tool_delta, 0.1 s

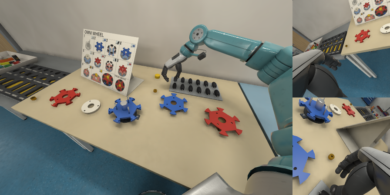R 142 306 463, 12 99 -2, -98 13 16, 26, tips 15 27 124, 24 68 125, 6 68 125. L -483 116 -60, 0 100 0, 38 0 -92, 96, tips 15 12 123, 21 -106 124, 4 -106 125. Base. Head -23 44. Camera 384, 0 70 72, 100 0 0

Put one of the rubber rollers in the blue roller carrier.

R480482508501501514505t500497501i500503500m500501501 L500500500 B500500500 E501500
